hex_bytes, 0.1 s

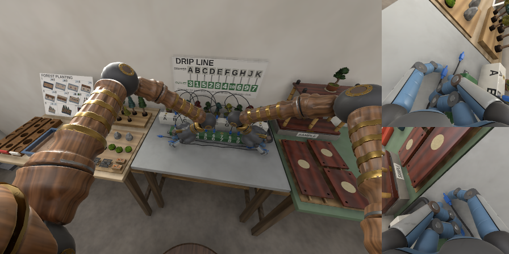R 424 670 535, 71 70 -10, -70 72 7, 0, tips 0 33 124, 22 0 179, 0 -27 67, -23 0 179. L -110 670 596, -69 70 18, -67 -71 20, 0, tips 0 -33 124, 22 0 179, 0 27 67, -22 0 179. Base. Camera 700, 0 68 73, 100 0 0

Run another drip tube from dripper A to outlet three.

801820827800800800FFF8008008008008008008008008008008008007FF7D9829800800800FFC800800800800800800800800800800800800800800800
